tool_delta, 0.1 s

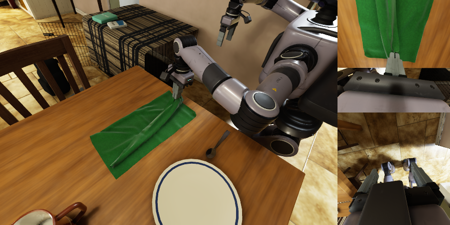R 327 389 885, 0 100 0, 68 0 73, 94. L 59 453 500, -3 100 -1, -61 -1 79, 2. Camera 1278, 4 75 66, 100 -6 0

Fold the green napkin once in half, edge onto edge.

L494485493501497483498
